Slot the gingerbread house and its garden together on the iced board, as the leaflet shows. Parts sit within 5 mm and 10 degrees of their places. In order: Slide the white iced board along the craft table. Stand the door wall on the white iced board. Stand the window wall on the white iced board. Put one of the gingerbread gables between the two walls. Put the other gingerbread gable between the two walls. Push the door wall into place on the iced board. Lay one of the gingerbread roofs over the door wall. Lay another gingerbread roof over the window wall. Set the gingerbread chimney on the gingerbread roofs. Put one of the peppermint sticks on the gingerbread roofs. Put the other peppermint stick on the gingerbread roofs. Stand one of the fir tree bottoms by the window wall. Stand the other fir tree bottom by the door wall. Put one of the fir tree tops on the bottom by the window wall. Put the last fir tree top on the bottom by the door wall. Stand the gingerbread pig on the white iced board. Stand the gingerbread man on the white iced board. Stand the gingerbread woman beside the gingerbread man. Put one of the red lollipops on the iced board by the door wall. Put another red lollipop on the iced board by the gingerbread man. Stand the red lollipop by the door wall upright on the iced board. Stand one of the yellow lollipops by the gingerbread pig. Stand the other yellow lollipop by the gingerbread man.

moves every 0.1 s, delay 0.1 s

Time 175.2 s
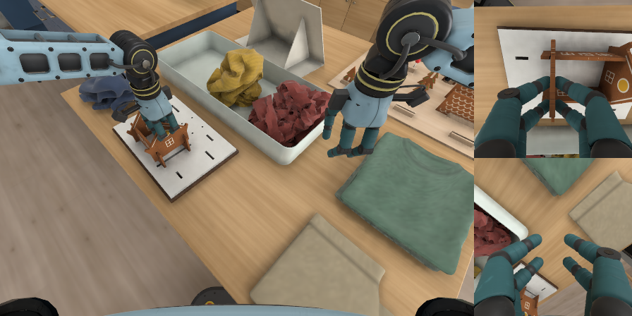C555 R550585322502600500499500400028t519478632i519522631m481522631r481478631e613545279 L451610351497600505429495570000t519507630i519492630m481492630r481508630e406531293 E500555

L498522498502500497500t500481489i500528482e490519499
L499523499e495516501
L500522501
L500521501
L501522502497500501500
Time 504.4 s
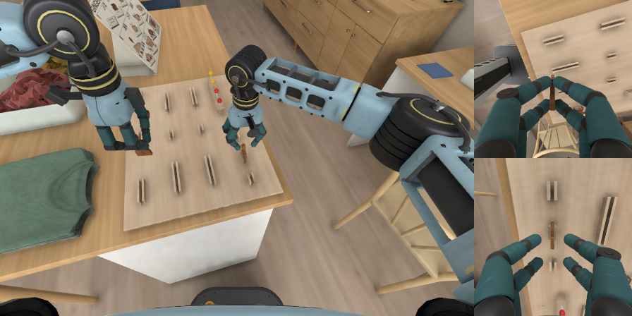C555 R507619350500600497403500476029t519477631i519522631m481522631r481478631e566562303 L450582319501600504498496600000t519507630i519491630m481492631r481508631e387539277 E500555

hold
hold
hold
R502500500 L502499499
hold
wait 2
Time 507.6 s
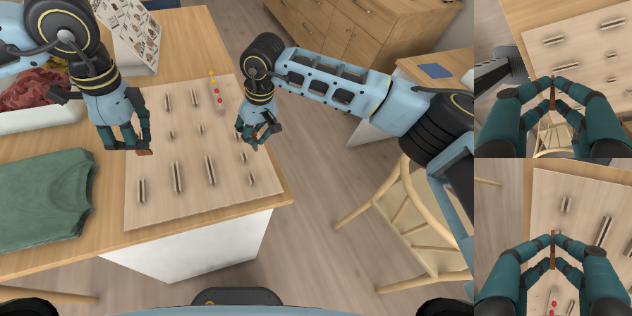C555 R516609345501600500411501455000t519492631i519508632m481508631r481492631e576559302 L451582319501600504498496600000t519508630i519491630m481492631r481508630e387539277 E500555

R547469467499461499500
R548469467499461499500
R548470467498460499500
R548470468498460499500
R548469468498460499500
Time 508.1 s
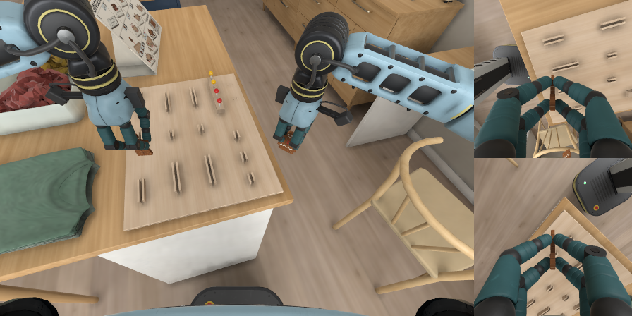C555 R534596333501600500449501414000t519492631i519508632m481508631r481492630e597554294 L450582320501600504498496600000t519508630i519491630m481492631r481508630e387539277 E500555

R547469469499461499500
R543470470499463499500
R530479478499473499500
R516489488
hold
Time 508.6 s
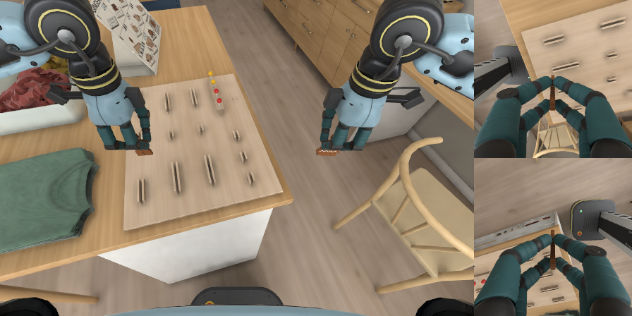C555 R549585323501600501496501400000t519492631i519508632m481508631r481492630e612550280 L450582320501600504498496600000t519508630i519491630m481492631r481508630e386539278 E500555

R501499499
hold
hold
hold
hold
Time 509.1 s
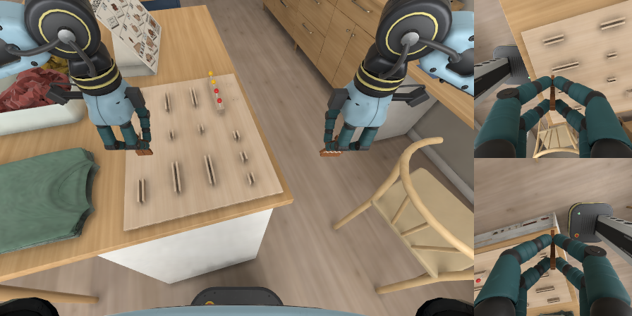C555 R550585322502600500498500400000t519492631i519508632m481508631r481492630e613550279 L450582320501600504498496600000t519508630i519491630m481492631r481508630e387539278 E500555

R499499498
hold
hold
hold
hold
B499502499
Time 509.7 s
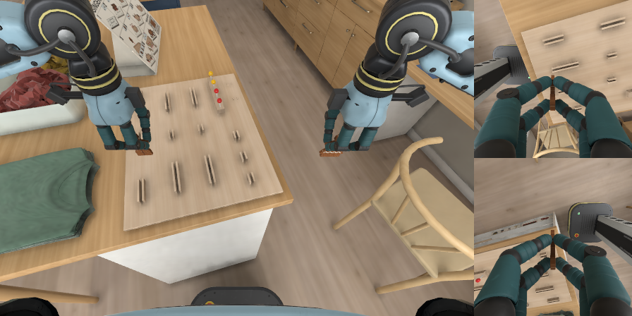C555 R550585322502600500498500400000t519492631i519508632m481508631r481492630e612550280 L450582320501600504498496600000t519508630i519491630m481492631r481508630e387539278 E500555

B497506498
B495511496
R498499498 B493516495
B491521493
B489526492
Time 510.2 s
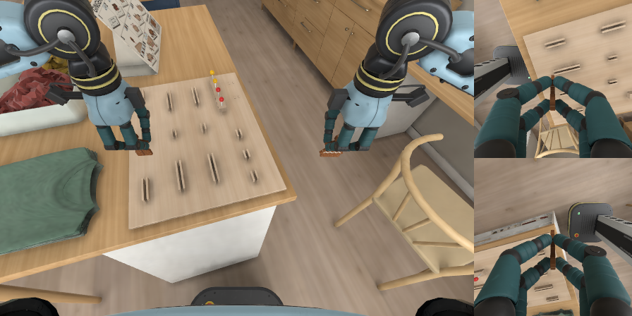C555 R550585322502600500498500400000t519492631i519508632m481508631r481492630e613550280 L450582319501600504498496600000t519508630i519491630m481492631r481508630e387539278 E500555

B487530490
B485533489
B484537487
B482542486
B480546485
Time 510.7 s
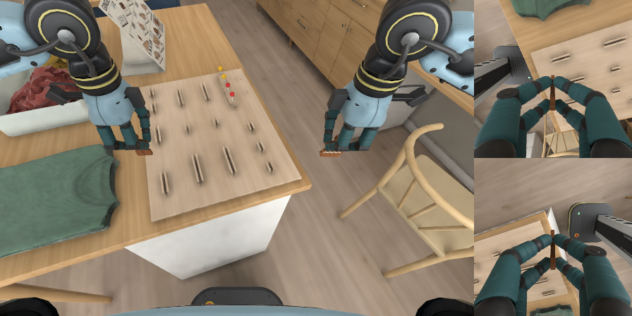C555 R550585322502600500498500400000t519492631i519508632m481508631r481492630e614550281 L450582320501600504498496600000t519508630i519491630m481492631r481508630e388539278 E500555

B479549484
B478552482
B476555481
B475558480
B474561480
